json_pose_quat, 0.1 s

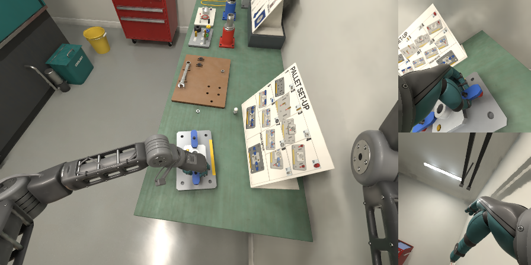R 604 -151 1692, 90 23 -37, 38 -1 92, 96, tips 15 -12 123, 21 106 124, 4 106 125, -13 107 122. L 412 40 957, 1 1 -100, -17 98 1, 23, tips 14 -28 124, 24 -66 125, 6 -66 125, -10 -43 56. Base. Head 6 60. Camera 226 7 1597, 49 5 -87, 11 -99 0
{"right": {"position": [0.604, -0.151, 1.692], "rotation": [0.321, 0.541, 0.626, 0.461], "gripper": 0.096, "thumb": [0.015, -0.012, 0.123], "index": [0.021, 0.106, 0.124], "middle": [0.004, 0.106, 0.125], "ring": [-0.013, 0.107, 0.122]}, "left": {"position": [0.412, 0.040, 0.957], "rotation": [0.006, -0.088, 0.996, 0.005], "gripper": 0.023, "thumb": [0.014, -0.028, 0.124], "index": [0.024, -0.066, 0.125], "middle": [0.006, -0.066, 0.125], "ring": [-0.010, -0.043, 0.056]}, "base": [0.000, 0.000, 0.000], "head": [0.110, 1.050]}

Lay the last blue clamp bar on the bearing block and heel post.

{"left": {"position": [0.413, 0.040, 0.956], "gripper": 0.010, "thumb": [0.015, -0.028, 0.124], "index": [0.024, -0.066, 0.126], "middle": [0.006, -0.065, 0.125]}}
